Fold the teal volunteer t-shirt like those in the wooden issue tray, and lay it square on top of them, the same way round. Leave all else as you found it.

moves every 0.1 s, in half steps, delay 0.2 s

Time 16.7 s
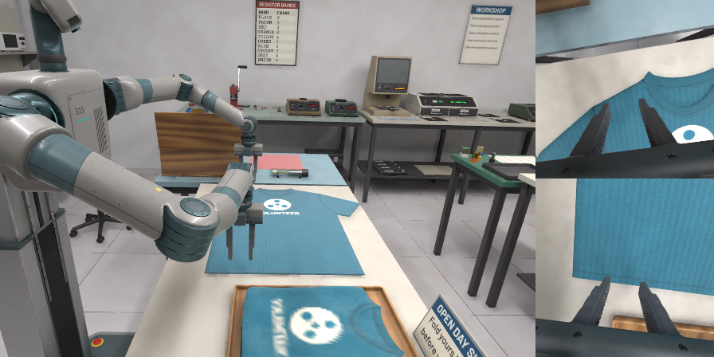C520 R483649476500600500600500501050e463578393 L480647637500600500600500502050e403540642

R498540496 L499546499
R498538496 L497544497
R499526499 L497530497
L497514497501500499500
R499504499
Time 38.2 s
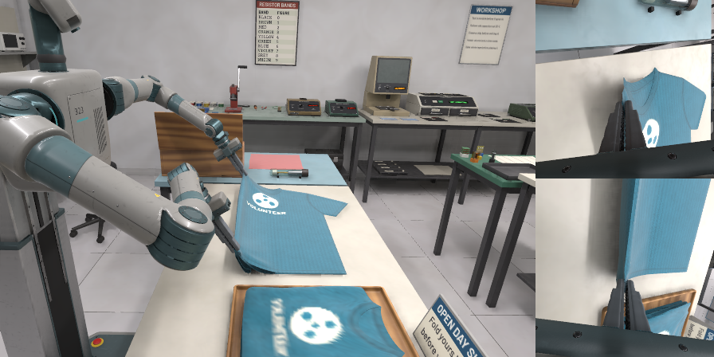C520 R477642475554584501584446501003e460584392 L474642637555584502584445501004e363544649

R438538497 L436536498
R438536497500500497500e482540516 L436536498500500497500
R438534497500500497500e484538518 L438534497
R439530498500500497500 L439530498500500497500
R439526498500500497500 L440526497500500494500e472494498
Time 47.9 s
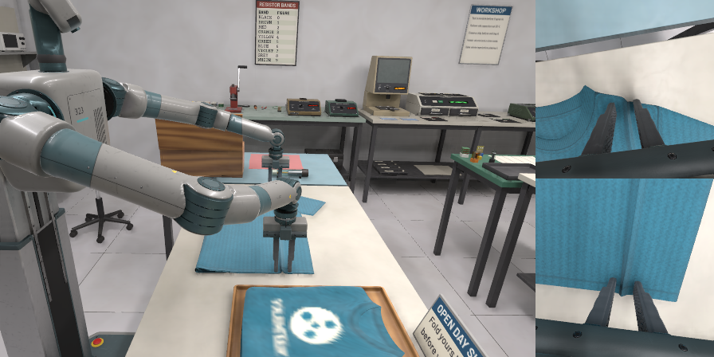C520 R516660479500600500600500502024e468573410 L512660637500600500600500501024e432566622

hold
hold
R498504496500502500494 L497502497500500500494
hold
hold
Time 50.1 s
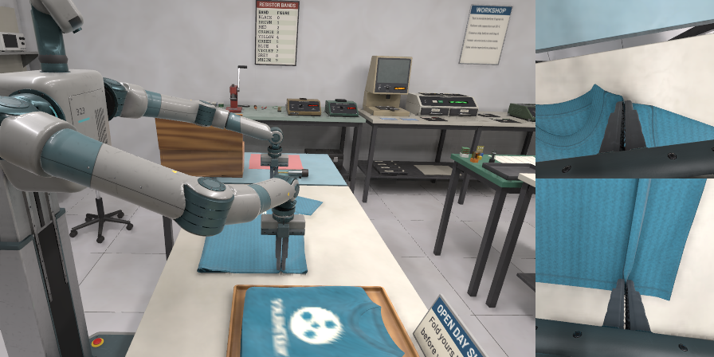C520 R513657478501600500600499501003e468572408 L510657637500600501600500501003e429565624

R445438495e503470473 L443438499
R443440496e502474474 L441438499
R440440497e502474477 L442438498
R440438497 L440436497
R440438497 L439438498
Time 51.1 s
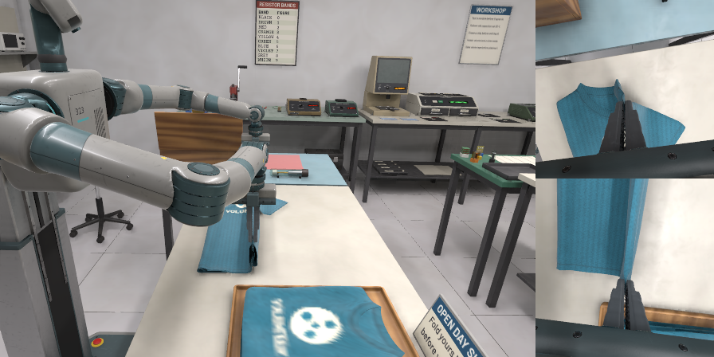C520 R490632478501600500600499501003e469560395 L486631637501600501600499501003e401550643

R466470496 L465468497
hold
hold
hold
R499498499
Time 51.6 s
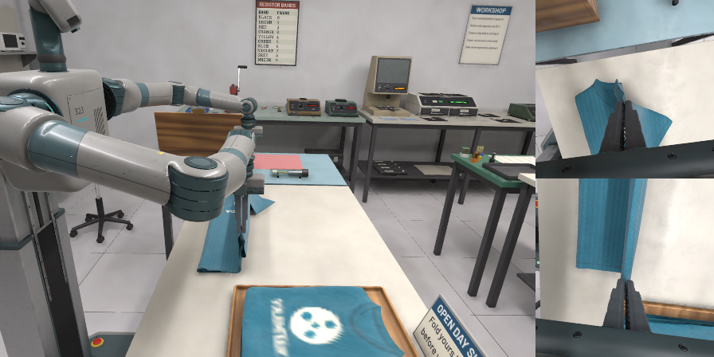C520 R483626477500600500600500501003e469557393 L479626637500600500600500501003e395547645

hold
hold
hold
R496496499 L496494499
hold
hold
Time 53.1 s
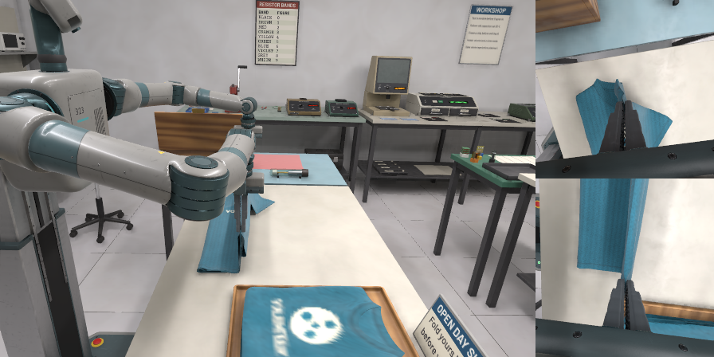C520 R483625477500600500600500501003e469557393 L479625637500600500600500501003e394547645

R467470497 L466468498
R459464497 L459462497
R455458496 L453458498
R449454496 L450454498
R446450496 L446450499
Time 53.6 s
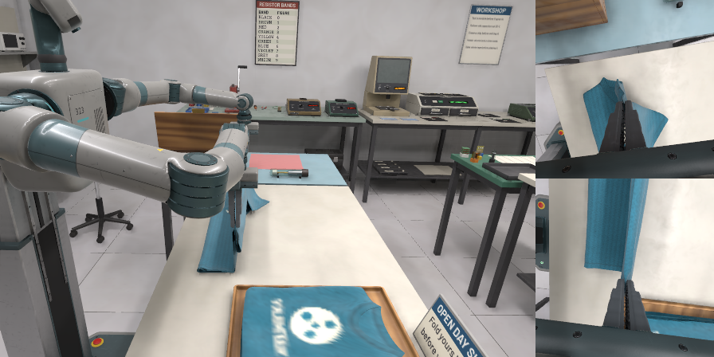C520 R478621477501600500600499501003e469555393 L474620637501600500600499501003e390546646

R443448496 L445446498
R440448497 L442446498
R440448497 L439446498
R443448496e505466507 L442448498
R446450496e505466510 L445448498
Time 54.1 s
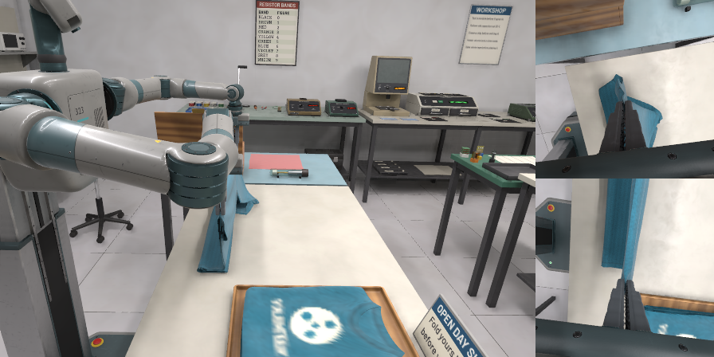C520 R466610477501600500600499501003e469549392 L462609637501600501600499501003e377541649

R449454496e505466510 L449452496
R452458496 L453456498
R459462497 L459462497
R465468497 L465466500
R476478497 L477478498
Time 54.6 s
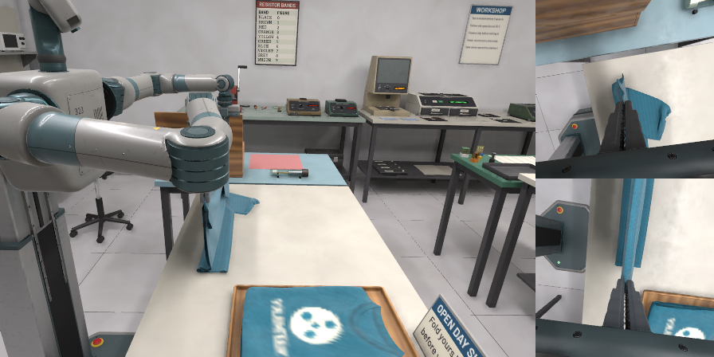C520 R456601477501600500600499501003e470543393 L453601637501600500600499501003e369538649

L486486498
L494494497
hold
hold
hold
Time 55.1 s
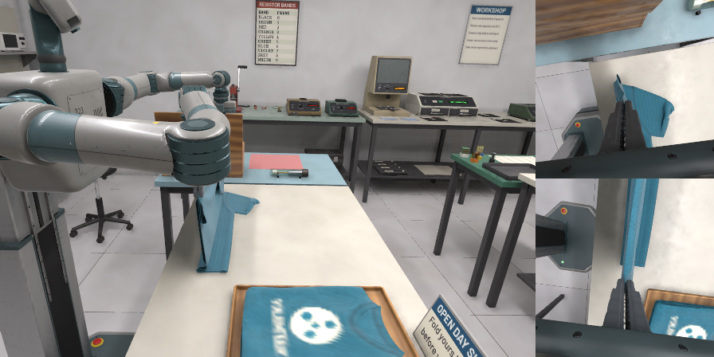C520 R453598477500600500600500501003e470540394 L449598637500600500600500501003e365538649

hold
hold
hold
hold
hold
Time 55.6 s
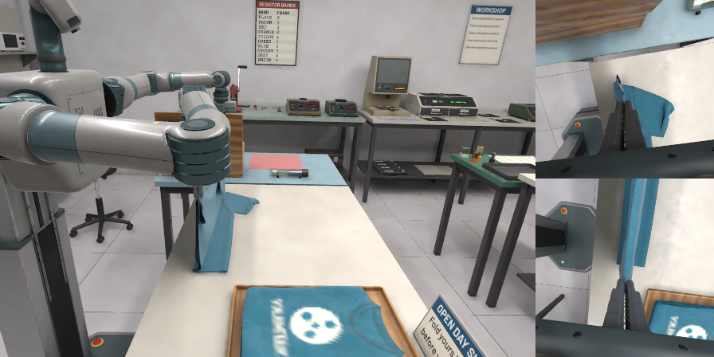C520 R453598477500600500600500501003e470540394 L449598637500600500600500501003e365538649

hold
hold
hold
hold
hold
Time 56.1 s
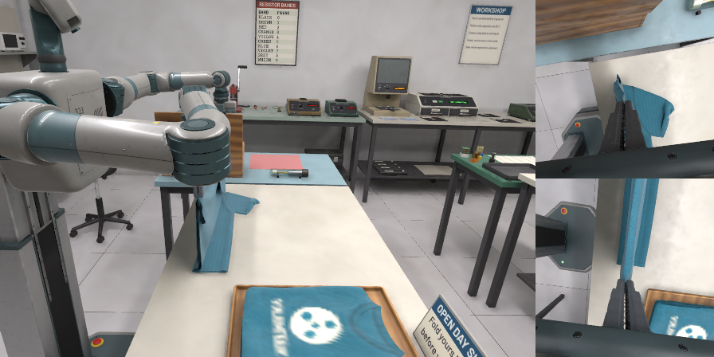C520 R453598477500600500600500501003e470540394 L449598637500600500600500501003e365538649

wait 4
R481496496501500514500 L480494498501500514500
R466494498500500527500 L465492497500500527500
R453496498500500538500 L452494496500500538500
R449498496500498541500 L448496498500500541500
R453502498499500543500 L453500498500500544500
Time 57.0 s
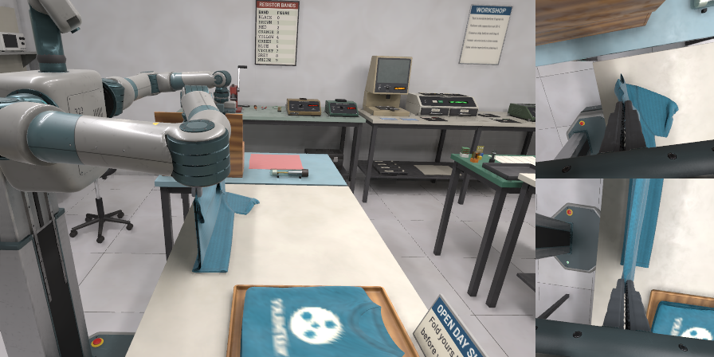C520 R451597477494600500600506501003e470541394 L447597637494600500600506501003e367538649

R465506497500500541500 L463504499500500544500
R497514497500500538500 L497514497500500538500e587514491
R535524497501500531500e497526497 L535524497501500531500e606506483
R569538499499500521500e497540506 L569536499502500521500e618504473
R589552498499500513500e499542516 L591546499503500514500e621508470
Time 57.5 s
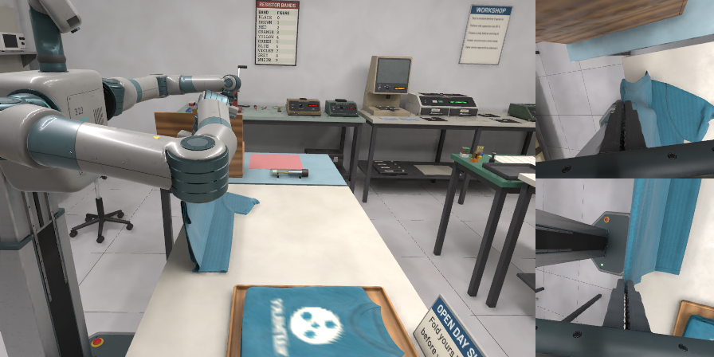C520 R443598477466594500594534501003e470549393 L439598637466594499594534501003e378540649

R599564499e499546521 L600560500
R600576498e501538525 L600574500
R595590498e500540527 L595588501
R583594498e500540530 L584592501
R558570499 L557570501
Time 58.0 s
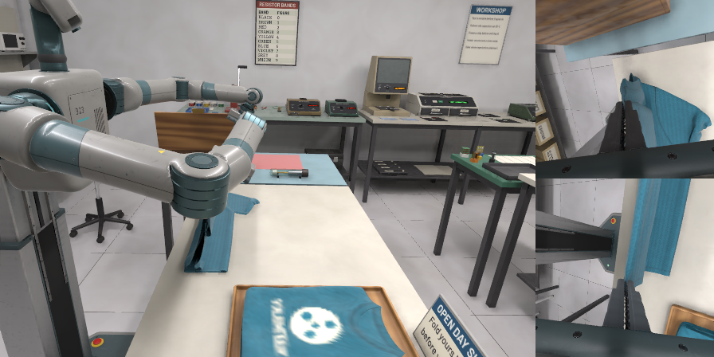C520 R461609477455589499589545501003e469557395 L457609637455589499589545502003e402543643

R531538496 L528538499
R510512498
hold
hold
hold
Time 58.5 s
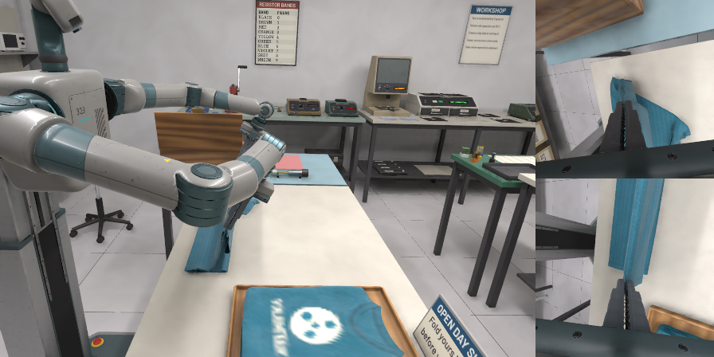C520 R473622477456590499590544501003e469562399 L468622637456590500590544502003e413548638

hold
L500498497
R500498497 L500498497
L500498497
hold
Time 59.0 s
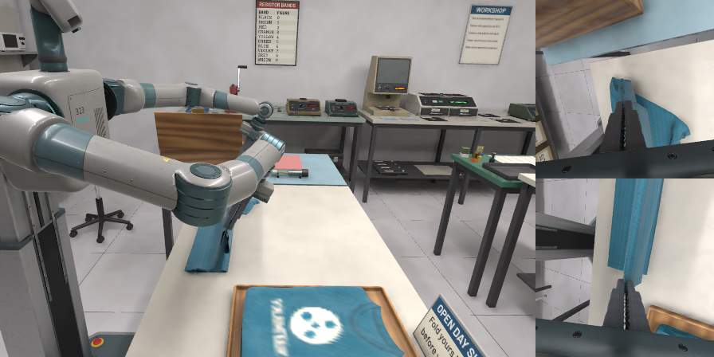C520 R473622477456590499590544501003e469562399 L469622637456590500590544502003e413548637

hold
hold
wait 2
R514524499 L514522499
R531548499 L531546499
R548568498 L548566498
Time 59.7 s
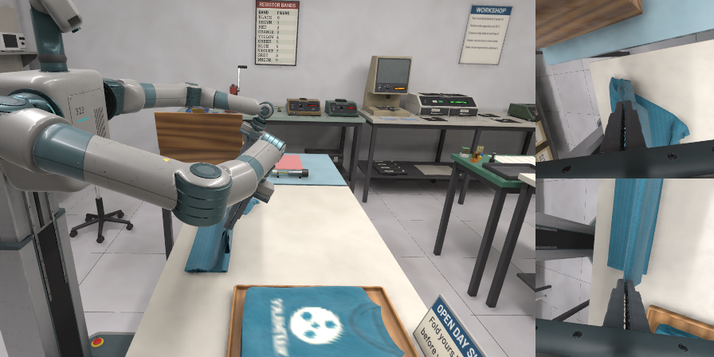C520 R473622477456590499590544501003e469562399 L469622637456590500590544502003e414548637

R557572498 L557570498
R562570498500500497500 L564566499500502497500
R568564497500500494500 L568562500503502494500
R573562497500500492500 L572560499503500491500
R576560497501500487500 L575560499502500489500
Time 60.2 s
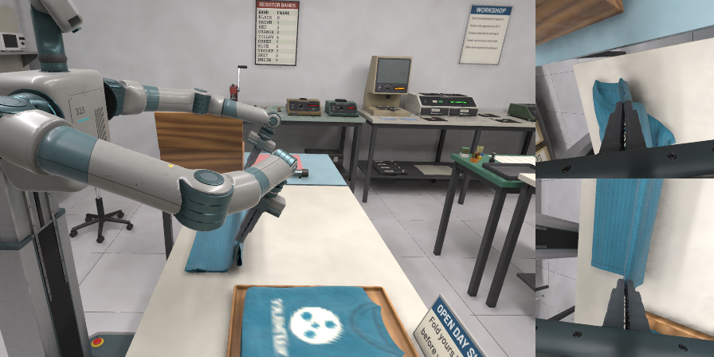C520 R483635477456590499590544501003e469568404 L478635637456590499590544501003e425554630

R576560497501500484500e503508547 L575558499502500486500
R572556499501500482500 L572556499502502483500
R568554497501500479500 L565552500503502479500
R561548499500500476500 L558548499502500477500
R548542498500500476500 L547542500502500477500
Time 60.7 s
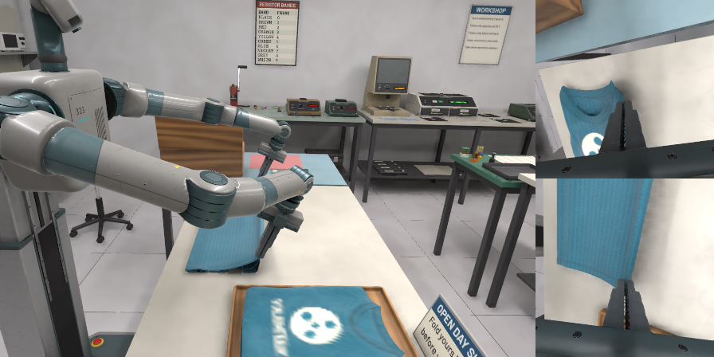C520 R498648477462593500593538501003e469571413 L494647638462593499593538502003e440562615

R537536499499500477500 L535534497501500479500
R523524499 L521522498
R510510498500500492500 L510508498501500490500
hold
hold
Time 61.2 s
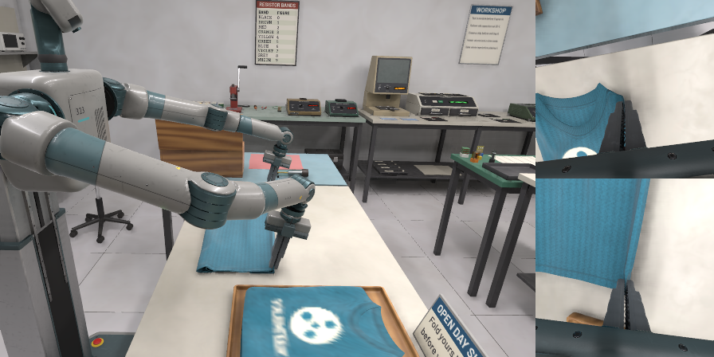C520 R508657478476597499597524501003e469573415 L504657638476597500597524501003e443566610

L496496496
hold
R499498499
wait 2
L494496497
R497498497 L491494497
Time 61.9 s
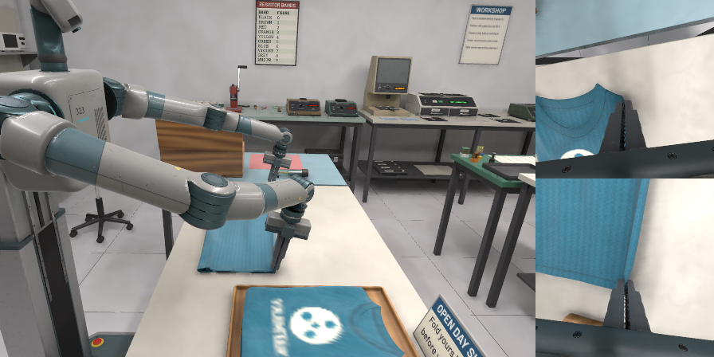C520 R509657478477597499597523501003e469573415 L505657638477597500597523502003e442566611

hold
L493494496
hold
R497498497 L496496496
hold
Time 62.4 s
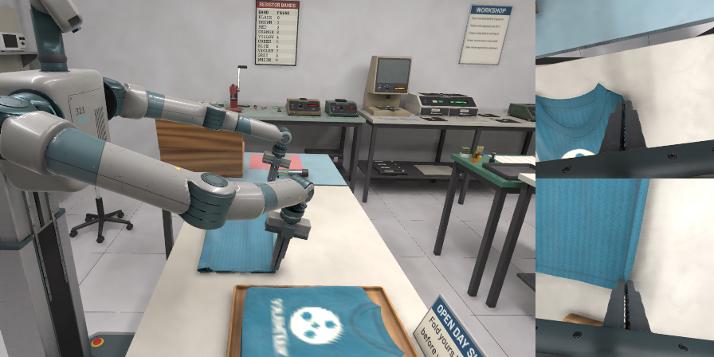C520 R509657478477597499597523501003e469573415 L504657638478597500597522502003e441566613

hold
R497498497501500499515 L497496497500500500515
R499496499 L500496497
R507494498501500496500 L508494497501500496500
R517490499500500492500 L518490498500500492500
R525484499499500486500 L525482496501500487500
R528478499501500484507 L530476497501500484508e497482506
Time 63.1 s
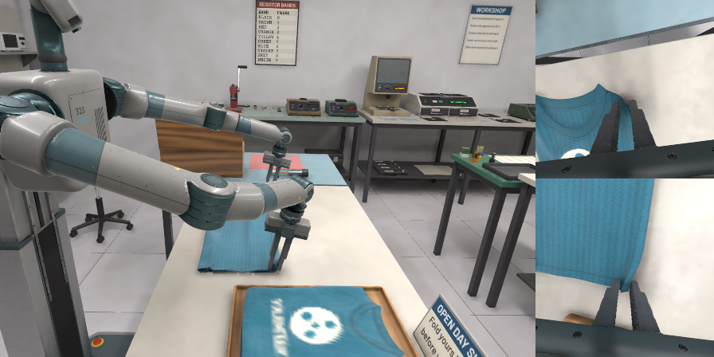C520 R509657477478598500598522501018e469572415 L506657638478598500598522502018e442566612

R527464498501500482500 L527462498501500482500
R523450499501500482513 L520446496501500482512
R511430502501500482500 L510428493499500480500
R497416509501500482512e512452478 L495414487499500480512
R475404518501500484500e510446477 L477402481499500483500
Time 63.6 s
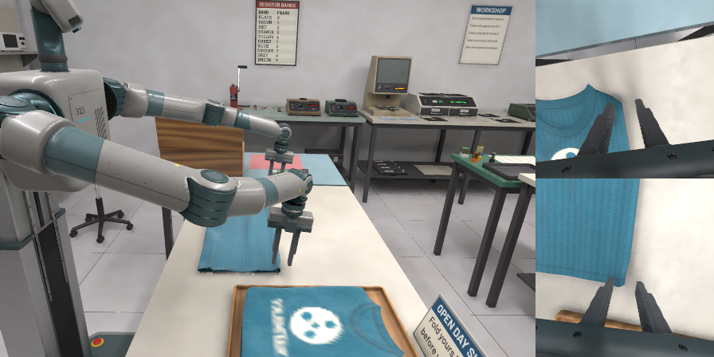C520 R515652478489599500599511501038e469569412 L511652638488599500599512502038e438562617

R457400529501500487500 L457398473499500486500
R451404539500500492500 L436402466
R454414544 L419412458
R458428554 L403428451
R462446555 L395446452
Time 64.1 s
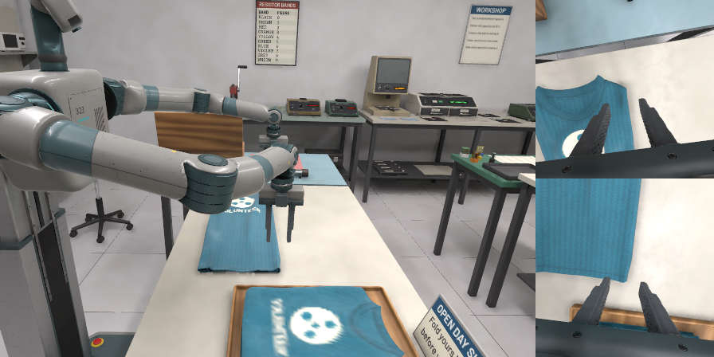C520 R510633482500600500600500501050e471559406 L506633634500600501600500502050e422552632

R472466542 L419466463
L452480478
hold
hold
L497498497
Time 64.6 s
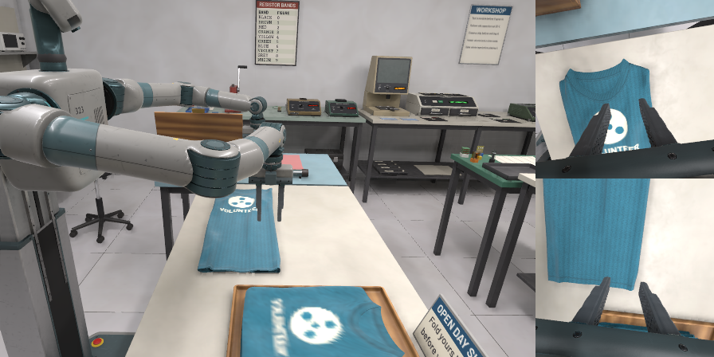C520 R504623492500600500600500501050e473554412 L489622626501600501600499502050e405547641

hold
hold
hold
L499498501
R499498499
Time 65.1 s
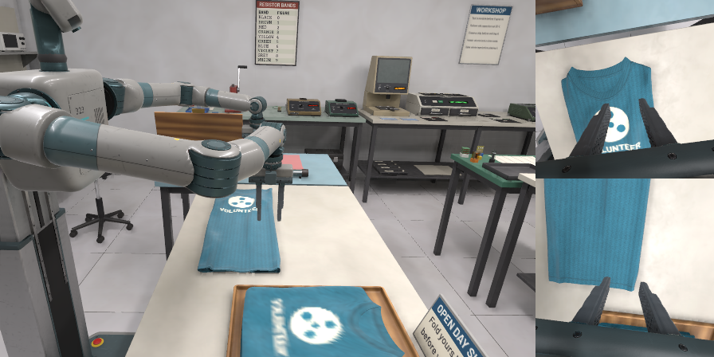C520 R504623492500600500600500501050e473554412 L489623626500600500600500502050e405547641

hold
hold
hold
R496502510500486500500 L488502475500486500500
R494506521500470500500 L477504451500472500500e496498502
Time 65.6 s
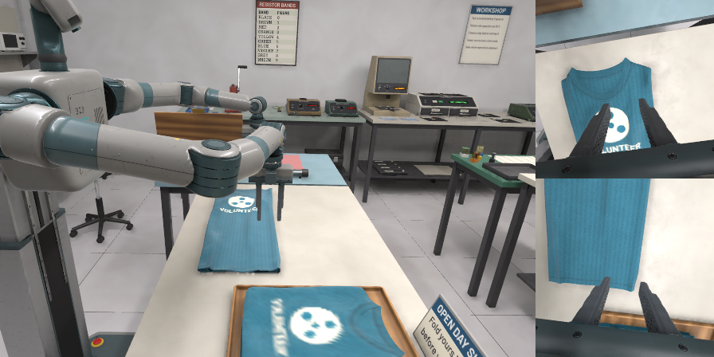C520 R504623492500600500600500501050e473554413 L489623627500600500600500502050e405547641

R493508531500460500500 L468508435500460500500e496500502
R494508533500456500500 L465508429500456500500e496502502
R493510534501456499500 L465510426500454500500e500504500
R493510534501454499500 L465510426500454500504
R493510534500454500500 L466508428500454500500
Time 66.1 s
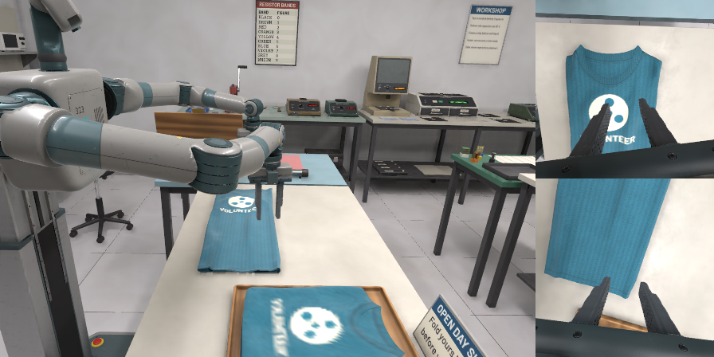C520 R503624497500600500597500524050e473554417 L485624616500600501597500524050e404547642

R491510536500454500500 L466508428500456500497
R491510536500456500500 L465510426497456500500
R491510536501456499504e500498538 L465510426497456500500
R493510534501456499500 L465508426499454501500
R493508534501456499500 L466508428500454500500
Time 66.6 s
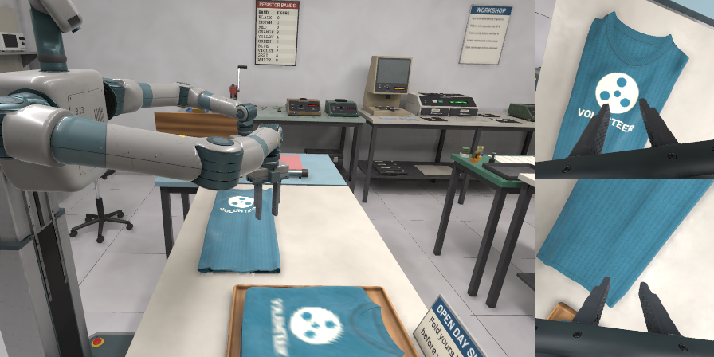C520 R502627505500600500584500554052e473555424 L478627602500600501584499554051e404548642

R494508533500454500500 L466508428500454500500
R493508534500454500500 L465510429500454500500e518506492
R493510537500454500500 L465510426499456501504
R491510536501456499503 L465510426499456501500
R493510534501456499500 L465510426499456501500
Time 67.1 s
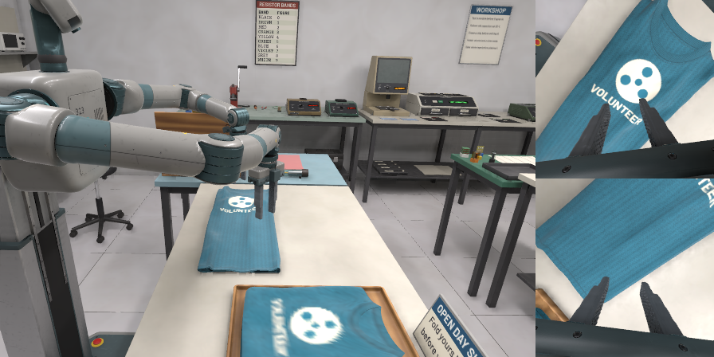C520 R501629513500600500562500578054e473555432 L471629587500600501562499578051e406550641

R493510534501456499496 L465510426500454500500
R493510534500456500500 L466508428500454500500
R493510534500454500500 L465510429500454500500
R491510536500454500500 L463510428499456499500
R493508534501454499500 L465510426499456499503
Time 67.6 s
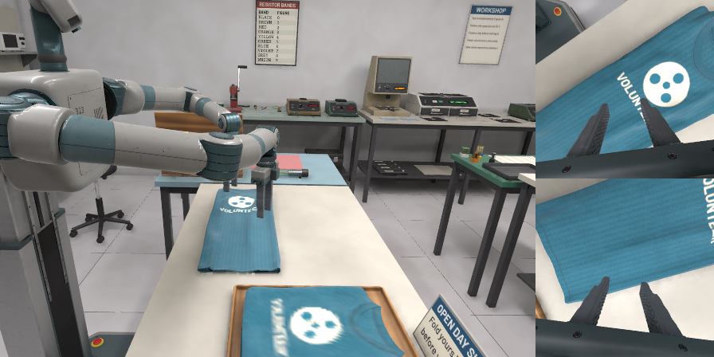C520 R500632520500600500535500594053e471556439 L465632572500600501534499594055e411553638

R493508534501456499500 L465510426500456500500
R494508533501458499500 L468508432499456501500e540522472
R495506523500470500500 L477504451499468501496e530510479
R496502513 L485502472e515504490
hold
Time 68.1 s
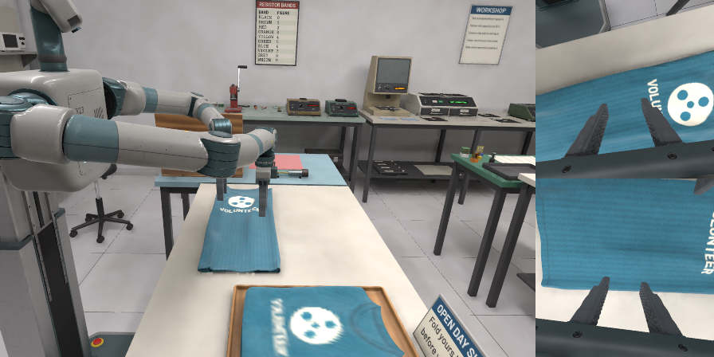C520 R499634528500600500501500600053e469557448 L458634557500600500501500600056e420558632

L497498494
hold
hold
hold
hold
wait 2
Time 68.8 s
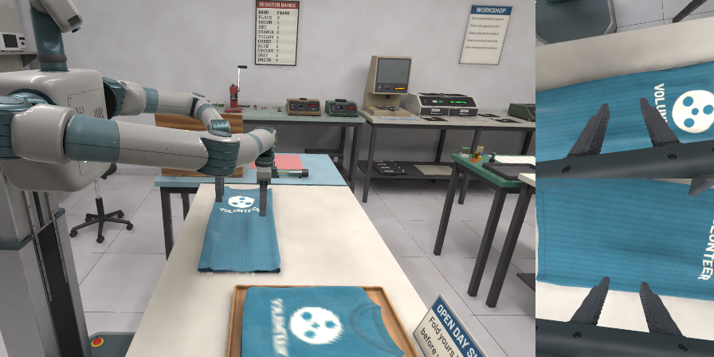C520 R499635529500600500499500600053e469557449 L457634556500600500498500600054e421558632

L500498497
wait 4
L498498496 B500501500
L498498490 B500503500
L498498487 B500505500
L498498482 B500507500
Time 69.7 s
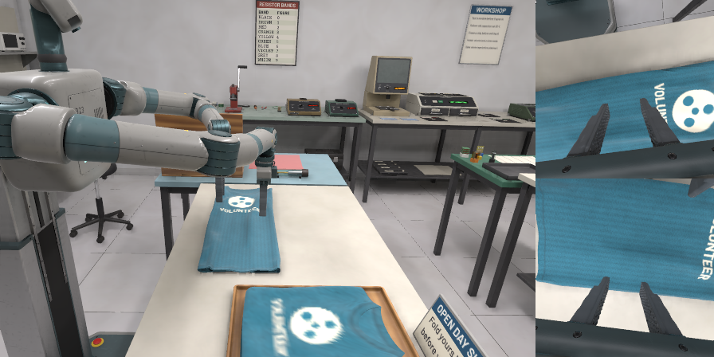C520 R499635529500600500499500600053e469557449 L457634556500600500498500600054e421558632

L498498479 B500509500
L499498472 B500510500
L499498469 B500511500
L499498463 B500513500
L498498460 B500515500
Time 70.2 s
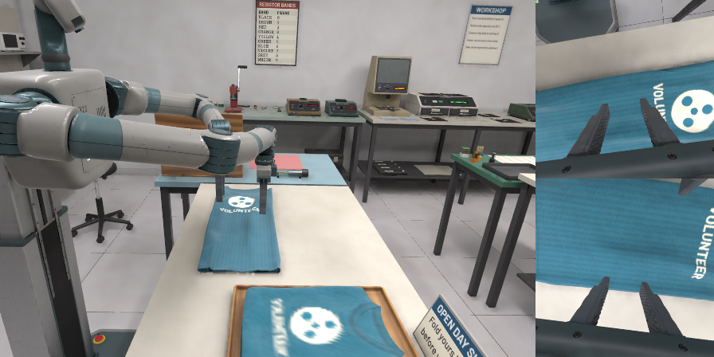C520 R498635534500600500499500600053e469557454 L457635556500600500498500600054e424559634

L498498460 B500515500
L497498459 B500515500
L498498455 B500516500
L497498453 B500516500
L498498455 B500516500
